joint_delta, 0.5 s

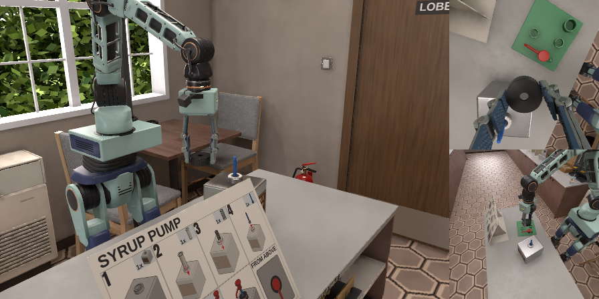R joints 35 29 38 97 -21 61 -114, 524 -61 267, 0 -1 -100, -84 -54 1, 56. Torso joints 455. Camera 1215 -774 598, -62 73 -30, 77 64 -1

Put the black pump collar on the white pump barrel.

R474509553485479525379490
